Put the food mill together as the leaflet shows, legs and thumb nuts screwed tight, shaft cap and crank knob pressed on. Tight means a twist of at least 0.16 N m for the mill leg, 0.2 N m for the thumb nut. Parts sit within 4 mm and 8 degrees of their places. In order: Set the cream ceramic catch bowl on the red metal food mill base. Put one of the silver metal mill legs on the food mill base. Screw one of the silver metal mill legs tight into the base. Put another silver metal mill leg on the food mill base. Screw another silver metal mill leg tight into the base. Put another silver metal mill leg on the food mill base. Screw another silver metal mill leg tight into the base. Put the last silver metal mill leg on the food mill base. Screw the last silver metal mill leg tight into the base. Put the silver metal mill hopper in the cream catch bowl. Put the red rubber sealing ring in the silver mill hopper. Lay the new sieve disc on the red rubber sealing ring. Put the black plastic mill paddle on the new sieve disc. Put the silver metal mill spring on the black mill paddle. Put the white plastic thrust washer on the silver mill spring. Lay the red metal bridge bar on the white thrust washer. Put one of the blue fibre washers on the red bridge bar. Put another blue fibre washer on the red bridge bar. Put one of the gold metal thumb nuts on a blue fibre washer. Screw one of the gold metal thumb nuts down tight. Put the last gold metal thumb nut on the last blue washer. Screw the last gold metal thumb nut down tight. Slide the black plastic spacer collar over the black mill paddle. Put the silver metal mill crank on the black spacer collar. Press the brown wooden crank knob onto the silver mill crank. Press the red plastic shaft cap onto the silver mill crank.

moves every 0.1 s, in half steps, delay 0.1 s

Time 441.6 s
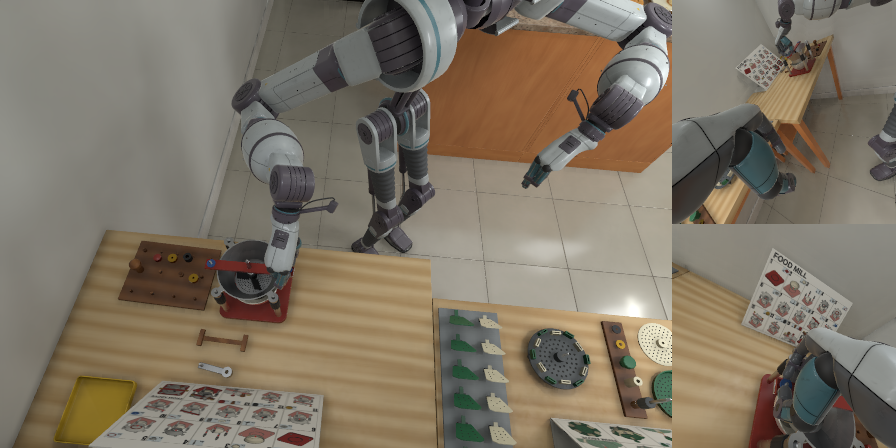C560 R477739350500600501465501406004t524539633i527573635m509555580e449719477 L649723415498600500579501562023t521472653i522412654m509446593e738679521

R500512500
R500500500
hold
hold
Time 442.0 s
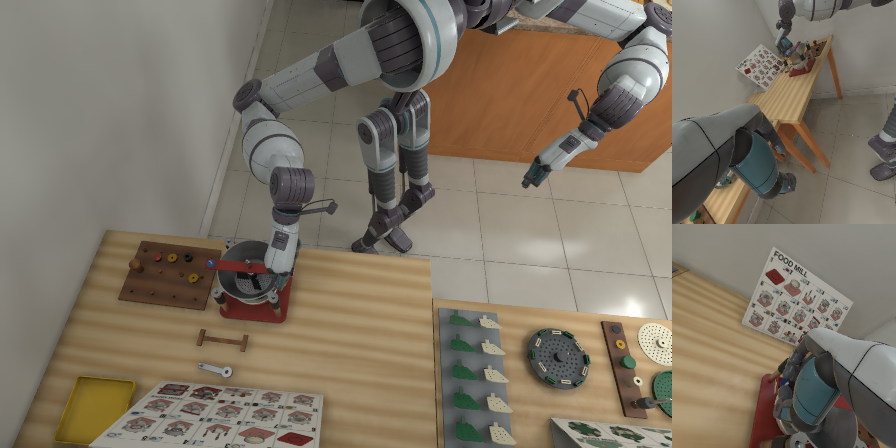C560 R478740350500600501465501406004t524539633i527573635m509555580e449719477 L649723415498600500579501562023t521472653i522412654m509446593e738679521

hold
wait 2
Rt501504498i500498500
Rt501502499i500499500
Rt500499500i500500499
